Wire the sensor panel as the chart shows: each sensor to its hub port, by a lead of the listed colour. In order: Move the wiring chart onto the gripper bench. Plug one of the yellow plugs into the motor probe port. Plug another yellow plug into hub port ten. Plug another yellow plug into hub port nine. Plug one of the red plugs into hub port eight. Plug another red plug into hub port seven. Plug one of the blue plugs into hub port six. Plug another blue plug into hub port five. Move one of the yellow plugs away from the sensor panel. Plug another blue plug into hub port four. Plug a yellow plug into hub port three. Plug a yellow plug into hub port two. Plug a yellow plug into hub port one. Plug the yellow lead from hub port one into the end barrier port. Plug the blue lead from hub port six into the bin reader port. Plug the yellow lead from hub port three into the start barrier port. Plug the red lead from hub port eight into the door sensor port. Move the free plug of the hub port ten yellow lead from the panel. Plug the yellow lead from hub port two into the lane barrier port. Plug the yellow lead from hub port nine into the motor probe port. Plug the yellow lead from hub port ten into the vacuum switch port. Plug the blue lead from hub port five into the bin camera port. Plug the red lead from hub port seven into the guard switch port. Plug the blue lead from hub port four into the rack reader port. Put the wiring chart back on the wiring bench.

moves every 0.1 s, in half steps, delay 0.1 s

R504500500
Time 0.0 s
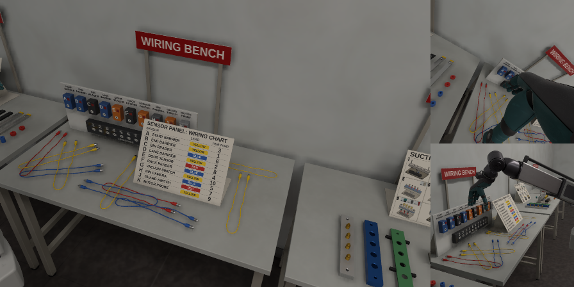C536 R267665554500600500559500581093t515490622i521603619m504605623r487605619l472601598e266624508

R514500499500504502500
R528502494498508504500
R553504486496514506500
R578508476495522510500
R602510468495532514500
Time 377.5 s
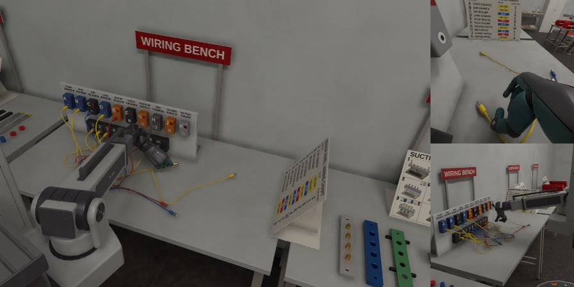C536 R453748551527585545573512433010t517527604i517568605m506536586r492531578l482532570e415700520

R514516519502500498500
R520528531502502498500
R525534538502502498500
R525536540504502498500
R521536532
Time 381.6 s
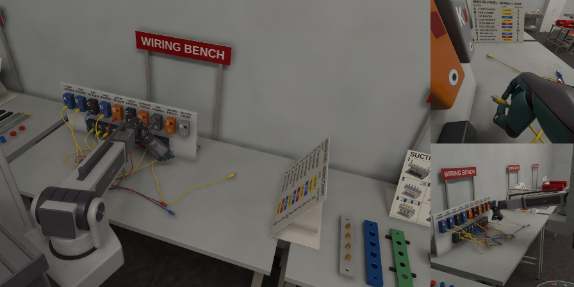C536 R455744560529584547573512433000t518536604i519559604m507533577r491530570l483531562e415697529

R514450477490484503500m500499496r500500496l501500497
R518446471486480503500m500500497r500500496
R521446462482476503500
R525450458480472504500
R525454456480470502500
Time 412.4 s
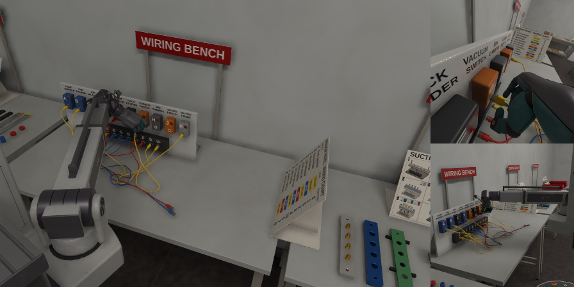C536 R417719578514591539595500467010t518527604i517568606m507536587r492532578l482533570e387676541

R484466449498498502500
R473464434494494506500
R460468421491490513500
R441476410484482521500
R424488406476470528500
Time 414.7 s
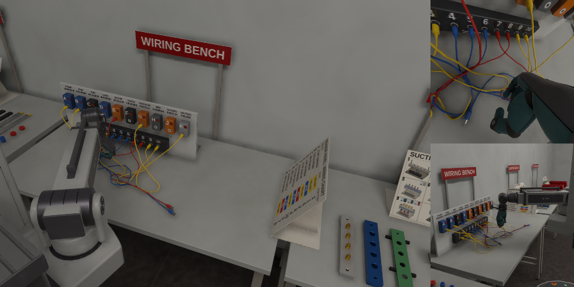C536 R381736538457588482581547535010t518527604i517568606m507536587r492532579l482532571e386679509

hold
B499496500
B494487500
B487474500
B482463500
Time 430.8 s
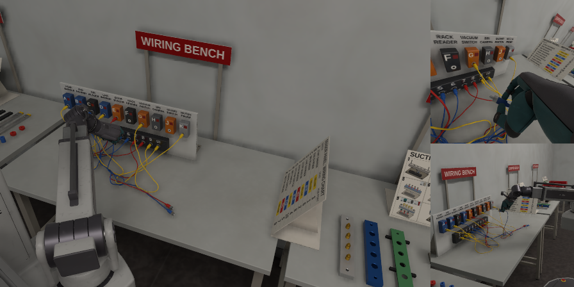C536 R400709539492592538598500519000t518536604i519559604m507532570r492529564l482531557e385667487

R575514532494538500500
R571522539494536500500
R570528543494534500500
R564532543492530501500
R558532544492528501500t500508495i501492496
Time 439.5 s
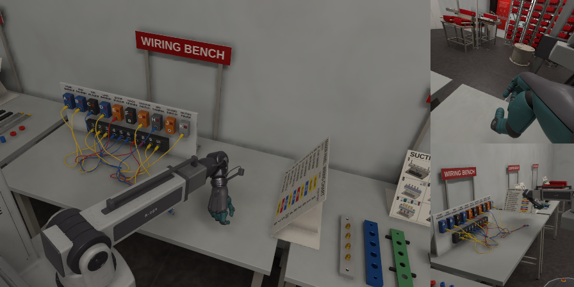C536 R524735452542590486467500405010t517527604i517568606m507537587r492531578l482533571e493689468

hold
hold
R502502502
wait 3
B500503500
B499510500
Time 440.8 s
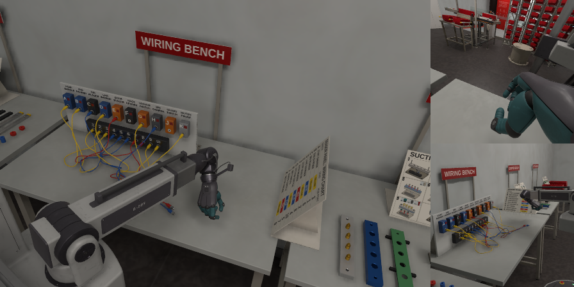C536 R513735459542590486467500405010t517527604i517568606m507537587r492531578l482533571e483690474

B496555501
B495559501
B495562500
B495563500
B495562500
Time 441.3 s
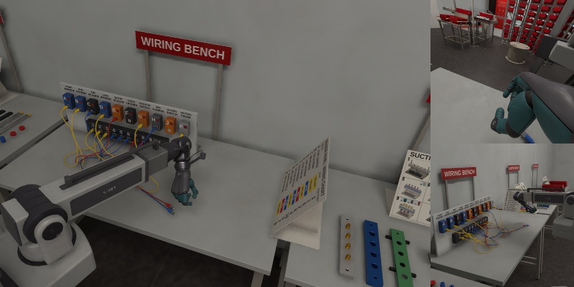C536 R486735476542590486468500405010t517527604i517568606m507537587r492531578l482533571e457690490

B495560500
B495556500
B496552500
B496545500
B497538501
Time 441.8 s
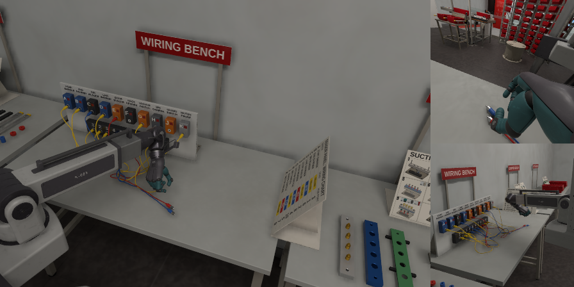C536 R459735491542590486468500405010t517527604i517568606m507537587r492531578l482533571e431690506

B498530501
B498522500
B499512500
hold
hold
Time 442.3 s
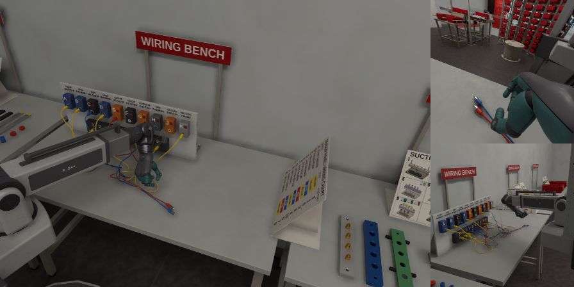C536 R449735498542590486468500405010t517527604i517568606m507537587r492531578l482533571e418690513

hold
hold
hold
hold
R504514498
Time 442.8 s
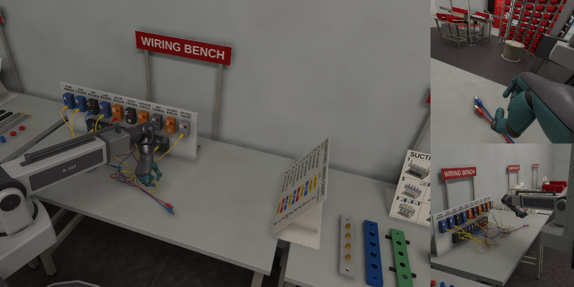C536 R449735498542590486468500405010t517527604i517568606m507537587r492531578l482533571e418690513

R504530496502500500500
R506542494
R507546491502498500500
R506542494
R502530498498500500500
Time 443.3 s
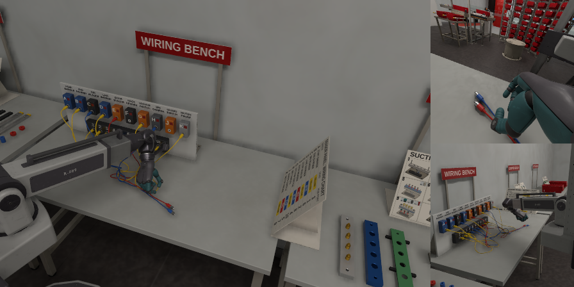C536 R450744496542590487469501405010t517527604i517568606m507537587r492531578l482533571e418696512

R502516500
hold
hold
hold
R512510499500502502500
R524520496500504502500
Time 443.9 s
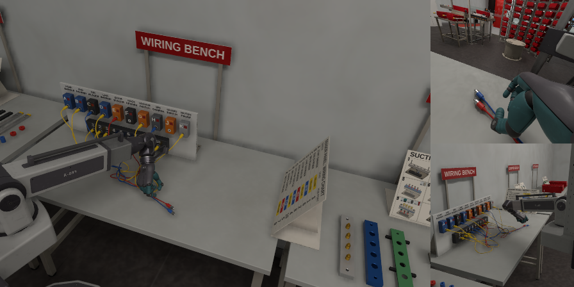C536 R450747496542590486468500405010t517527604i517568606m507537587r492531578l482533571e419700512

R539530491500506500500
R547536488500506500500
R549540488500506500500
R544540493500506500500
R528538496
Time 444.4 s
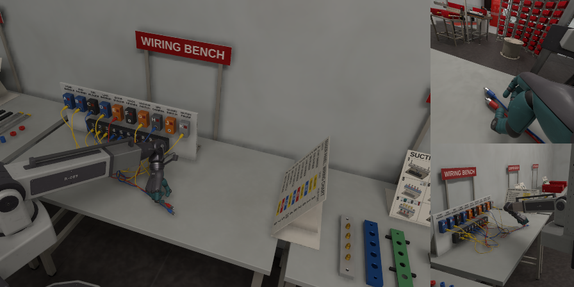C536 R460755493541590484464500407010t517527604i517568606m507537587r492531578l482533571e429707512

R514532499
R504524498
R500516498
R500510500500500500500
Rt500504500i500498500
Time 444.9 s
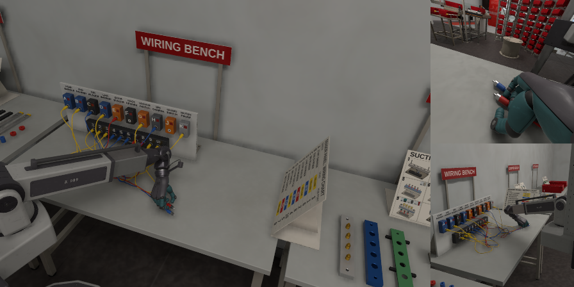C536 R464762492541590483462500407010t517527604i518567604m507537587r492531578l482533571e433713511

Rt500505500i500496500
hold
Ri500496501
Rt499502501i500497501
Rt499502501i500497501
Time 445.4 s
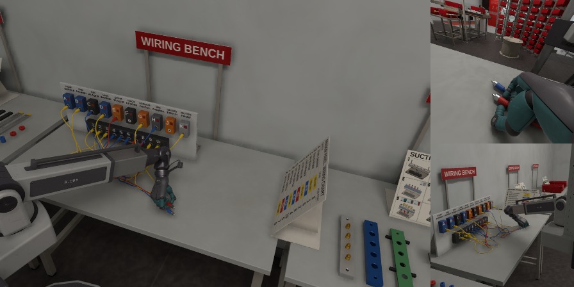C536 R464763492541590483462500407003t519531603i518562603m507537587r492531578l482533571e433713511

R500506500t499503501i501496500
R498504498t499504501i500500501
R498498498t499502499i500498499m500499500r500500499l501500500
R500494498t499505498i501496498m500498496r500499496l501499497
R502484500i501494497l502499496
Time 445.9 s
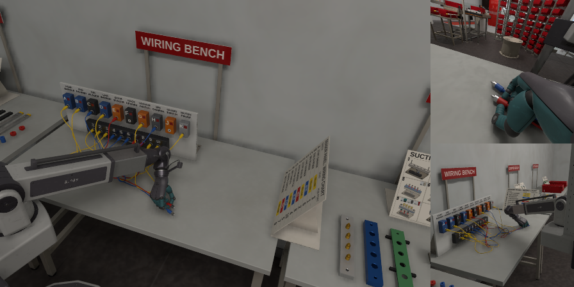C536 R463762492541590483462500407000t519534604i519560604m507537587r492531578l482533571e433713511

R502472500t500503499i501496498m500498496r500499496
R502460498t500501500i500497499m500498496r500499496l501499496
R502452498t500501499m500498496r500499496l501499496
R502450500r500499496
R502454500m500500498r500500497
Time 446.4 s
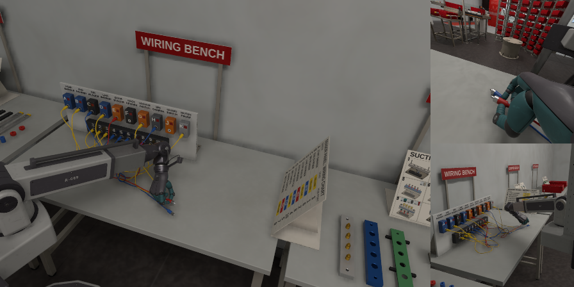C536 R463754491541590483462500407000t518535604i519559604m507533580r492530573l483531565e433705510

R502466500
R500484500
hold
hold
hold
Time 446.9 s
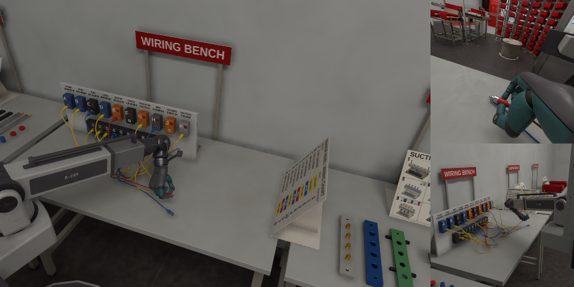C536 R463747491541590483462500407000t518535604i519559605m507533578r492530571l483530563e432699510

R501486508500492500500
R497468516500484500500t500503499i501495497m500500499r499500498
R494448529500472500500m500500497r500499496l501501498
R491436539500464500500t500504498i501494496m500499496l501500498
R488430547500458500500t500505497i501493496m500499496r500499496l501500497
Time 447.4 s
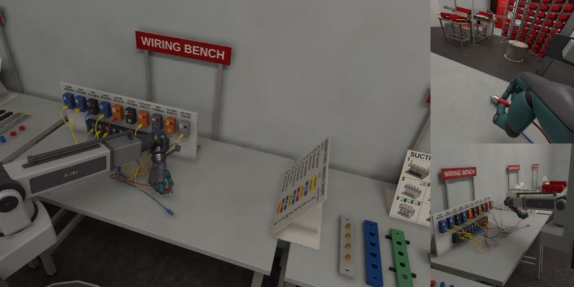C536 R463740495542590488473500404000t518535604i519559604m507533577r492530570l483531562e428694511

R486432553500452500500t500506497m500499496r500499496l500500497
R486434557500448500500t501507496i502492495m500500496r500500496
R485438563500444502500t501508496i502491495
R481448570498440502500i502490494m500500498r499500497
R480460576498436502500t501509495i502489493l501500500
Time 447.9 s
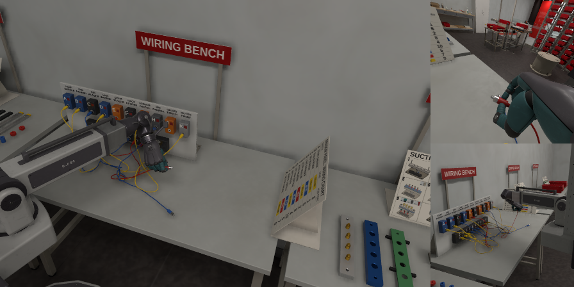C536 R459722510542590507518500402000t518536604i519559604m507533571r492529565l483531557e414679514

R476470580500432504500m500500499
R472480582500428504500
R470494585498428504500
R471508587496430502500
R479516588498438502500
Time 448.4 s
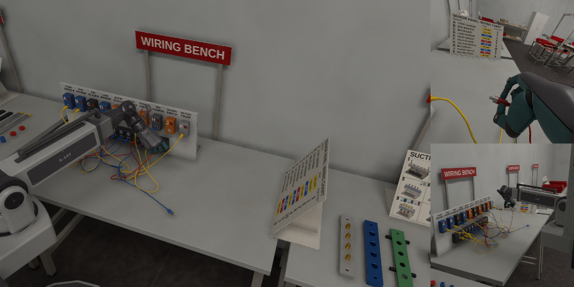C536 R451715532527592527572499431000t517536604i522558603m507533570r492528564l483531557e401672514

R489522585498446504500
R498522574498462504500
R505520562500476502500
R508516546500488500500t502510493i498490494
R508510529
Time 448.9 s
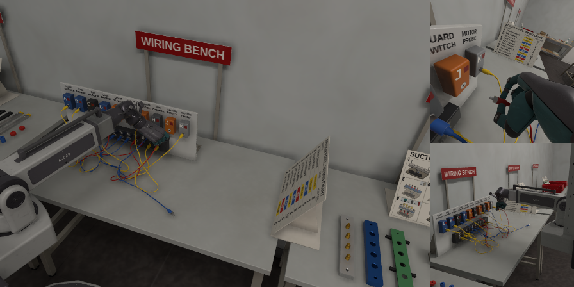C536 R447720553512594533594500466000t517536604i523558603m507533570r492528564l483531557e401675521

R507506513t503508495i500492496
R504502504502498502500t501505497i501495498l501500500
Rt501504497i501496498
hold
Ri501495497
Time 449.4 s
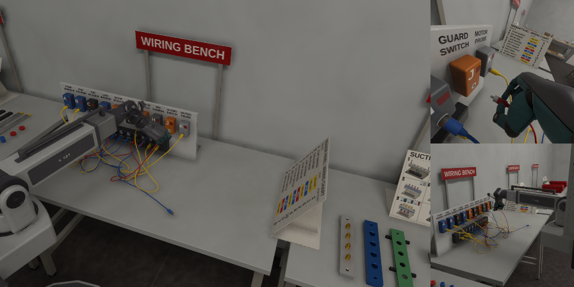C536 R448721557511594534595500469000t519536605i519559604m507533570r492528564l483531556e402676524

Ri501494497
R507500510
R514498523
R518496529
R520496529
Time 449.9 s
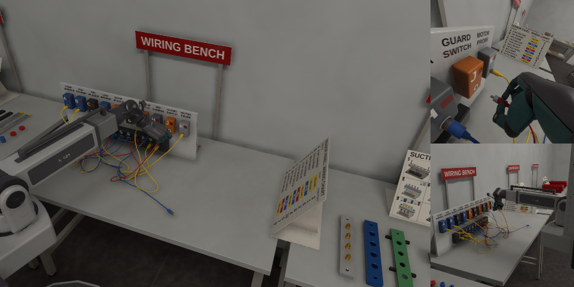C536 R449721559511594534595500469000t519536604i519559604m507533570r492528564l483531556e403676526

R520498529
R516498529
R512498523
R507498513
R505498508
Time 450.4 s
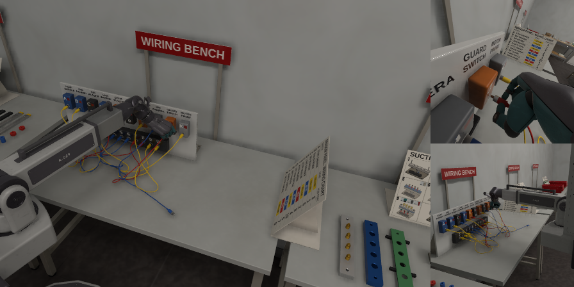C536 R453720566511594534595500469000t519536604i519559604m507533570r492528564l483531556e407675534

R505500508i501493496
R505504510t500506497i501492496
R507506510t501507496i502491495
R507506510500500500500t502508496i502490495
R505504508t503509495i502489494
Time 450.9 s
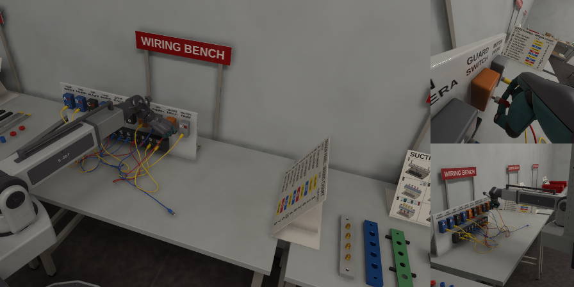C536 R454720567511593534595500468000t517536603i519559604m507533570r492528564l483531556e408675535

hold
hold
hold
hold
R502502502
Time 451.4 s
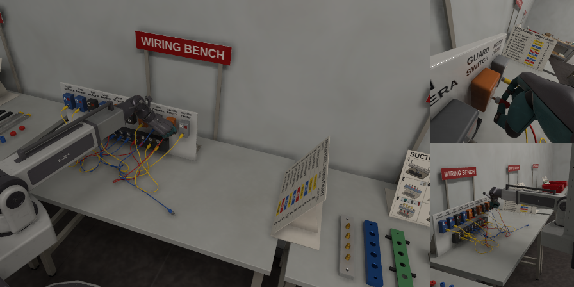C536 R454720567511593534595500468000t517536604i519558603m507533570r492528564l483531556e408675535

R502502498
R500502496
R496500494
R494500494t500507495i501494497
R496500496t500504497i501497499
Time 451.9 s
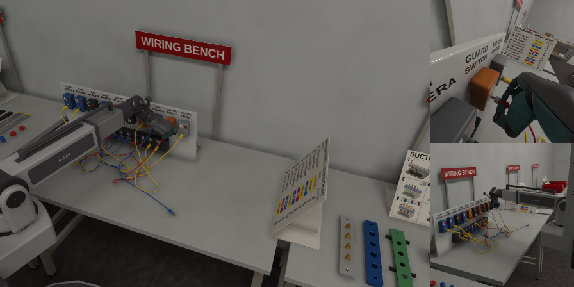C536 R453720567511593534595500469000t519536604i519558603m507533570r492528564l483531556e407675534

hold
Ri501496498
hold
hold
R498500502
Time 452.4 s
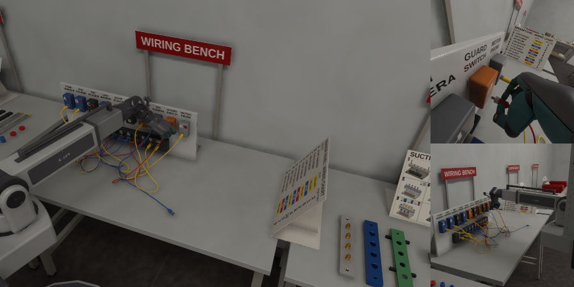C536 R452720566511593534595500469000t519536604i519559604m507533570r492528564l483531556e407675533

R496498504
R498498506
R502500506
R505502508
R504502506
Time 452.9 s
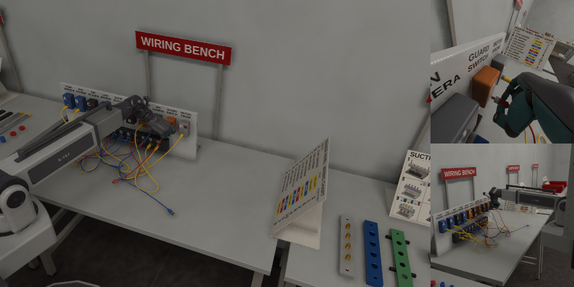C536 R452720567511593534595500469000t519536604i519559604m507533570r492528564l483531556e406675534

R502502506
Ri501494497
R502500504t500505496
Rt500506495i501492496
Rt500508495i501492495
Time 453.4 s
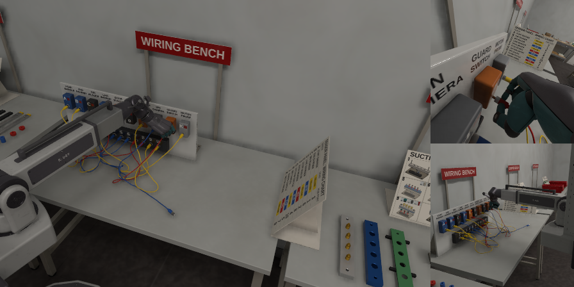C536 R452720568511593534595500468000t518536604i519559604m507533570r492528564l483531556e406675535

Rt501509494i502491494
Rt501511492i502488493r500501499l501500501
R504498504t502516489i503485490
R504496506
R501496510i499484489
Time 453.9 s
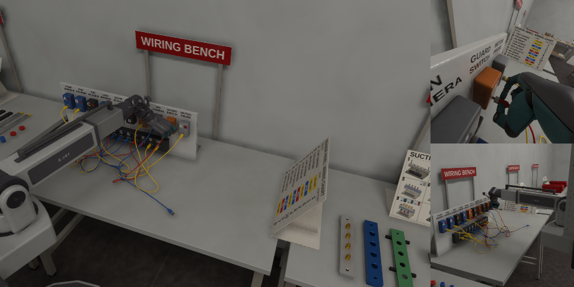C536 R453720568511593534595500468000t518536604i523558604m507533570r492529564l483531556e407675535

R501498510t503516488
R503500512
R505500514
R505500516
R505500516
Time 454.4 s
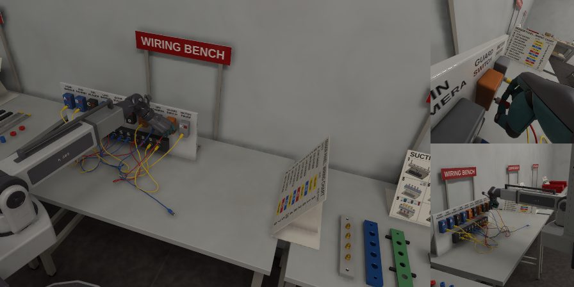C536 R453719569511593534595500468000t516537604i519558603m507533570r492529564l483531557e407675537

R503502516
R503502514
hold
hold
R503504514t506516488i503485490
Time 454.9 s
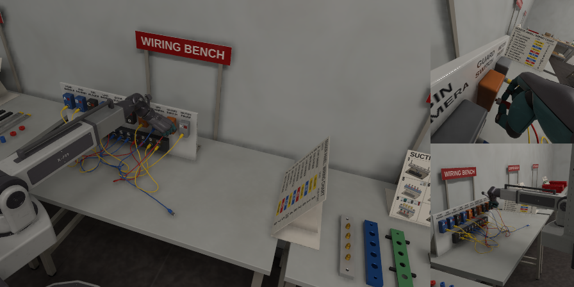C536 R453719570511593534595500468000t515537604i519558604m507533570r492529564l483531557e407675537

R503504516
R503504518
hold
R501500512
R503500512
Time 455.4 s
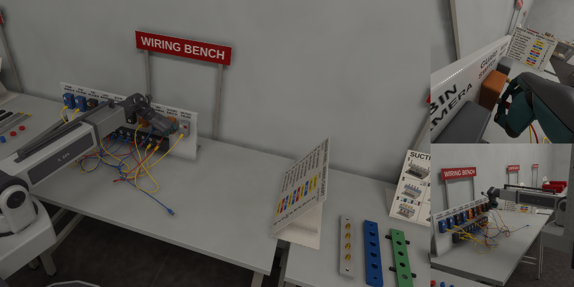C536 R453719571511593534595500468000t517537604i519558604m507533570r492529564l483531557e408675538

hold
hold
R500500506
R498500502
R498498500
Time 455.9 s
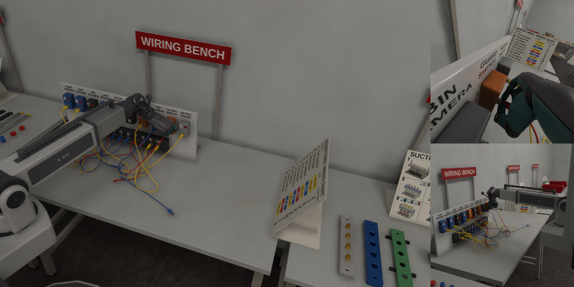C536 R453719571511593534595500468000t517537604i519558604m507533570r492529564l483531557e408675538

R498498500t503513490i502488493
Rt500505497i500496498r500500499l501500500
Rt499500500i500501500r500500501l499500500
Rt499499500r499500500l500500501
R500500502t500498500i501501500r499500500l500500501
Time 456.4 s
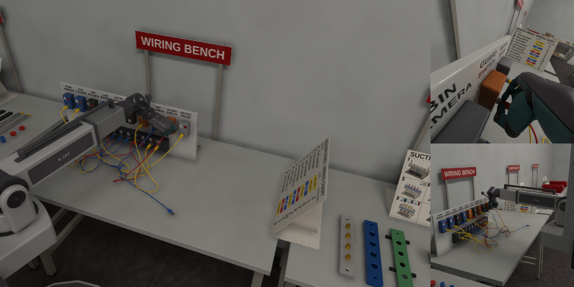C536 R453719571511593534595500469000t518537604i519559604m507533570r492529564l482530556e408675538

Rt500498500i500501500r500500499l501500500
Rt500496500i500502501
Rt500494500i499507501m500501505r500500503l501500504
Rt500493500i498510501m500502509r500501506l501499506
Rm500502509l500501507
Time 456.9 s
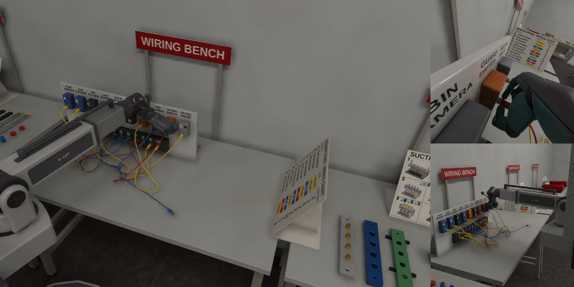C536 R453719571511593534595500469003t518531604i519564605m507533572r492529566l483530558e407675538

Ri499502500m499503509l500501505
Rm499502507r499501503l499502508
Rm500501503r499501503
Rm500501502r499501503l500501506
Rm500501502r500501503l501501502
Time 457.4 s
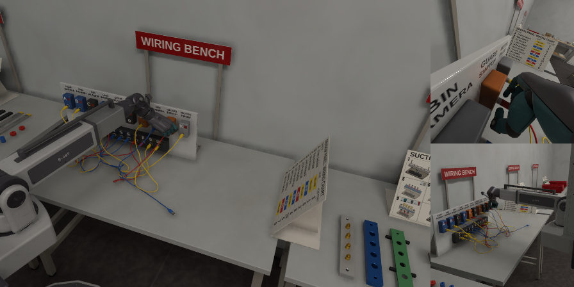C536 R453719571511593534595500469010t518527604i518569605m506536583r491531574l481531569e407675538

Rl501501502
R502500496m500500502r500500502
R497494488
R494486478m500500502r500500501
R491476467m500500501r500500501
R488470455500502500500
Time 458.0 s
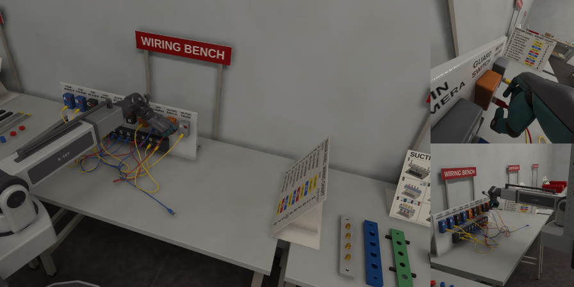C536 R452717568511593534595500469010t518527604i518569605m506536586r492531577l482532570e407674536

R483466437500506500500
R484466419500512498500
R490476398502524498500
R495492384502536496500
R498512376500544496500
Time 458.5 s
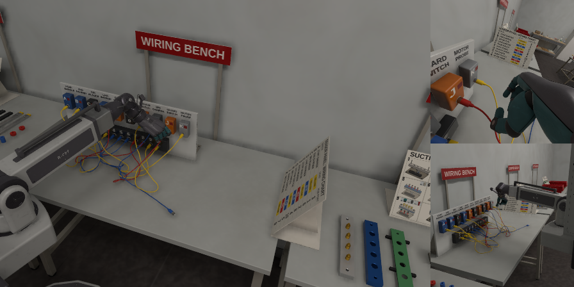C536 R448709546517593533590499456010t518527604i518569605m506536587r492531578l482532570e401667520

R500530378500552498500
R503554387498558500500
R504574399496562500500
R511586411494566500500
R518592416496570500500
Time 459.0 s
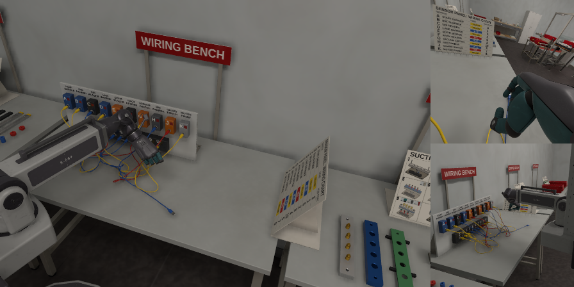C536 R449722515532592521558498418010t518527604i518569605m506536587r492531578l482532570e399676506

R522584422498572498500
R522570426498574496500
R521556434500574494500
R518544442500568494500
R514536453500556494500
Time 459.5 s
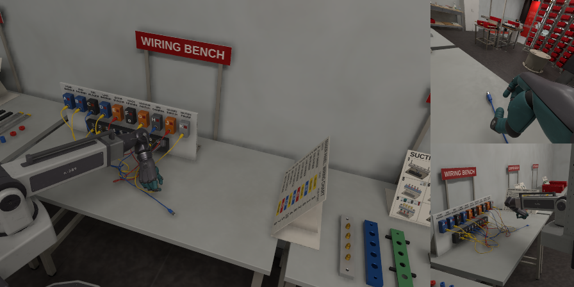C536 R454741495542591496496498400010t518527604i518569605m506536587r492531578l482532570e413693506

R511530461502544496500
R508524469502532498500
R506516479502520500500
R503506492502510500500
R502502498500504500500
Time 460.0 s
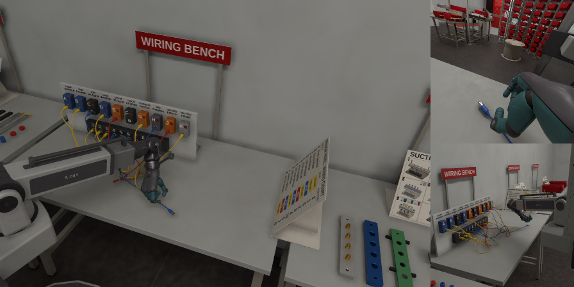C536 R456747486541590485465500406010t518527604i518569605m506536587r492531578l482532570e424699504

hold
R502500502
hold
hold
R514514497500504500500
R526530494500510500500
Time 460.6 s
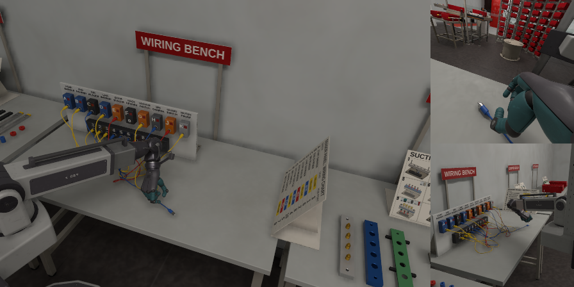C536 R456747486541590484464500407010t518527604i518569605m506536587r492531578l482532570e425699504

R537546491500514500500
R539554491500514500500
R534548493500512500500
R520540498500508500500
R508530501
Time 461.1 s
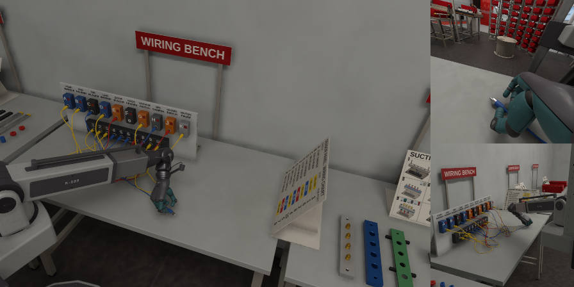C536 R465759484539590479454500411010t518527604i518569605m506536587r492531578l482532570e436709505

R502524500
hold
hold
R502506502t500503500i500498501
Rt499505500i500496501
hold
